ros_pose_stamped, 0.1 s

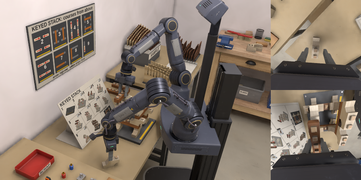R 418 -51 250, 10 22 -97, -91 42 0, 29. L 463 287 83, 0 0 -100, 31 -95 0, 52. Base. Camera 370 1317 1105, -2 -86 -52, -100 -2 6
right_pose: {position: {x: 0.4185, y: -0.0508, z: 0.2505}, orientation: {x: -0.534, y: 0.836, z: 0.067, w: 0.101}}
right_gripper: {position: 0.0289}
left_pose: {position: {x: 0.4628, y: 0.2868, z: 0.0828}, orientation: {x: 0.988, y: 0.156, z: 0.000, w: 0.001}}
left_gripper: {position: 0.0521}
base: {forward: 0.0000, left: 0.0000, turn_left: 0.000}

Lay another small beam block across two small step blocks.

right_pose: {position: {x: 0.4178, y: -0.0489, z: 0.2458}, orientation: {x: -0.534, y: 0.836, z: 0.068, w: 0.103}}
right_gripper: {position: 0.0000}
left_pose: {position: {x: 0.4627, y: 0.2866, z: 0.0829}, orientation: {x: 0.988, y: 0.156, z: 0.000, w: 0.001}}
base: {forward: 0.0000, left: -0.0001, turn_left: 0.001}
